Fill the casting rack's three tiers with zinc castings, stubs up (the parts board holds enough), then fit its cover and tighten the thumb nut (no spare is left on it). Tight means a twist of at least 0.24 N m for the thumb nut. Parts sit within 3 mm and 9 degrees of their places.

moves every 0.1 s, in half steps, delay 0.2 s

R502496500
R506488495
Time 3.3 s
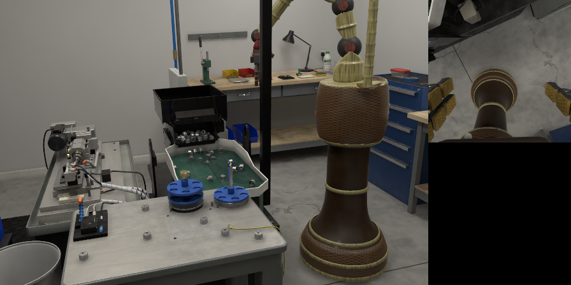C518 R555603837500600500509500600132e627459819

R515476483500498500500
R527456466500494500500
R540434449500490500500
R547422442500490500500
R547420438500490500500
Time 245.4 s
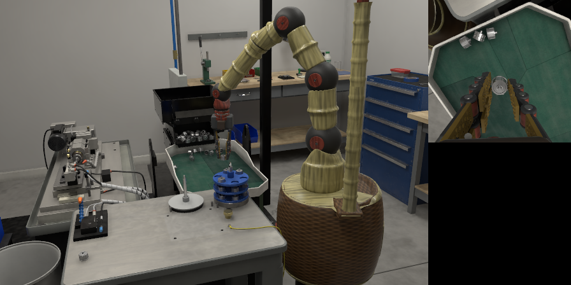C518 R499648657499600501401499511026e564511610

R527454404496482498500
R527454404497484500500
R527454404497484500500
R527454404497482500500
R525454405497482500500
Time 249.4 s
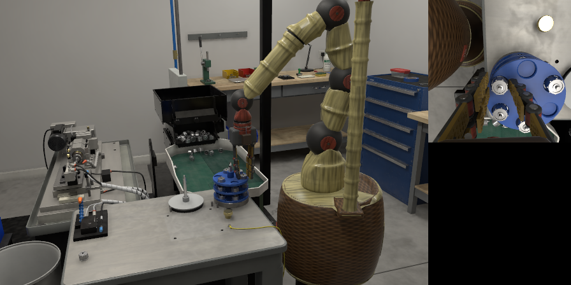C518 R517644591500600501405500470035e595505591

R423480449493512500500
R412500444493514500503
R410510443491514502500
R412510442492514503500
R415510442491514505500
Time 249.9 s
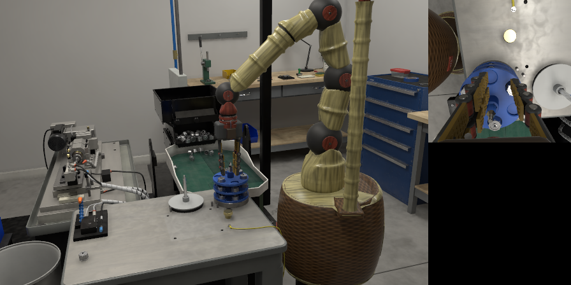C518 R501637581499600497402498478035e584505590

R413510443491512505500
R410510443491514505500
R410510443492514503500
R412510442491514502500
R412510442490514503500
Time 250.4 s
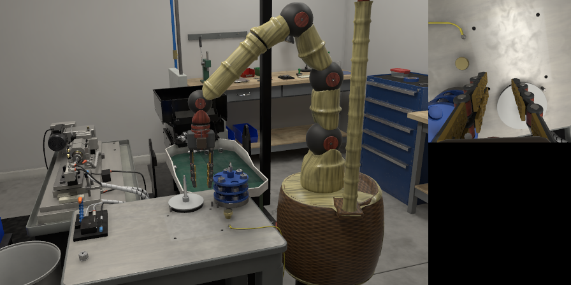C518 R476641564497599490400496491038e561509585

R410510443491514505500
R412510444491512505500
R412508442490512503500
R410508443490514503500
R410510443491514502500
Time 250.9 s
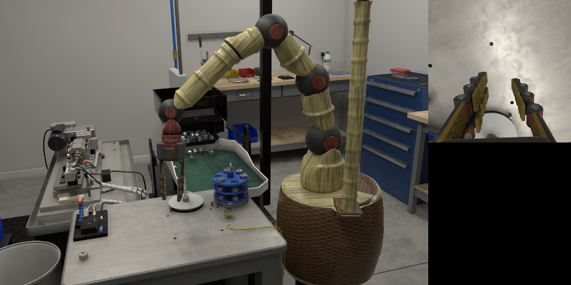C518 R452645547495599484400495504038e541518579

R410510443491514502500
R410510443490514503500
R412510444490514503500
R412510444491514502500
R410508443491514502500
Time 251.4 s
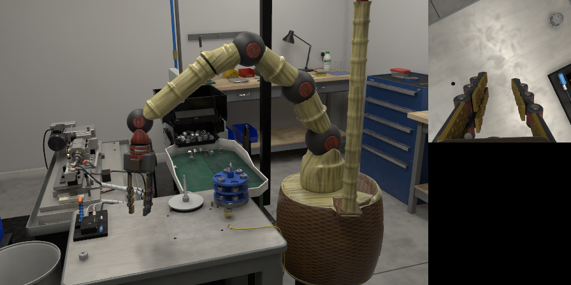C518 R427648530493597478401496517038e522531571

R411510440490514503500
R412510442490512503500
R416514446491512502500
R422520451491512502500
R448528469494508502500
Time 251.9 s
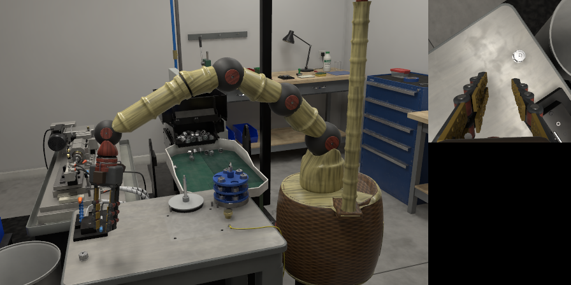C518 R402652514490595471404499529038e505550564

R479530489497504502500
R497514500
R504500502
hold
hold
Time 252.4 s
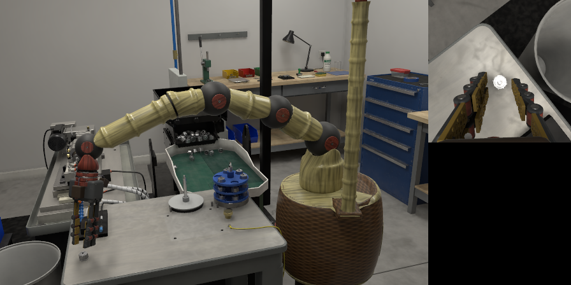C518 R390659506489594469406500534038e496565560

R501508502
R502518503
R502530503
R502534503
R502532503
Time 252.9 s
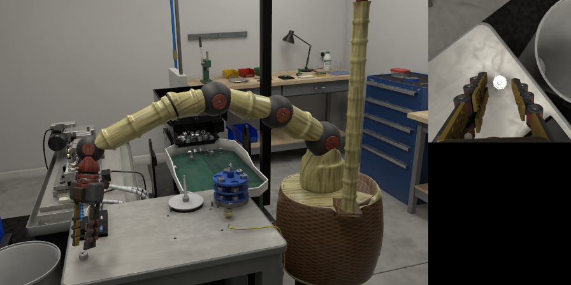C518 R390661506488594469406500534038e496566560

R504520505498500501500
R504506505
R502500503
hold
R503500500500500500462
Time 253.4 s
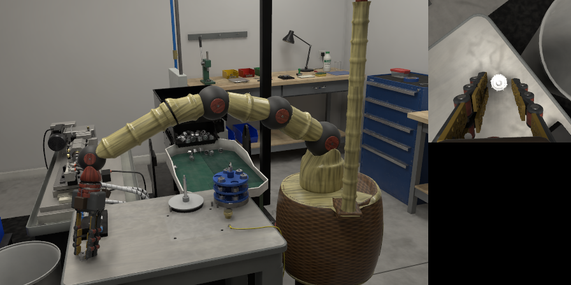C518 R390668507488594468406500534038e494569560

hold
hold
hold
hold
R502500503
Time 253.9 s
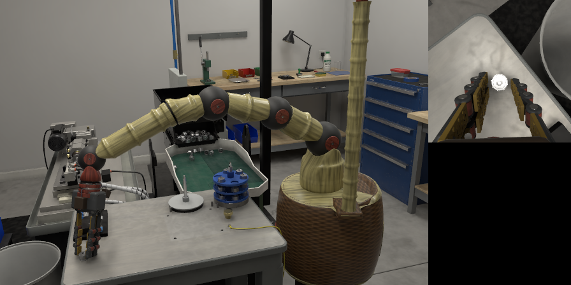C518 R390668506489594468406500534033e494569560

hold
hold
hold
hold
R502486503
R506468505
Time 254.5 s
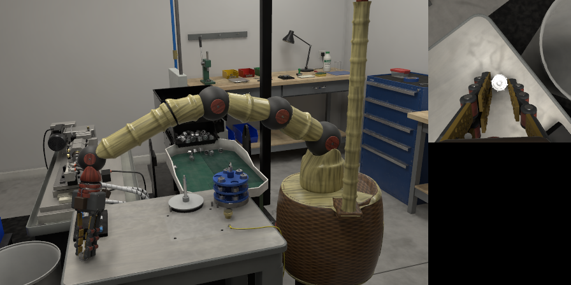C518 R390668506488594468406500534026e494569560

R529446511
R553440520
R570462529
R574496531
R558528523
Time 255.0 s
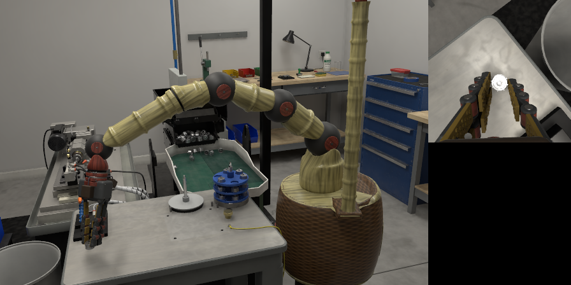C518 R397659509487594468406499535026e500558562

R534542514
R516540508
R508528504500500500511
R504510502
R504500502
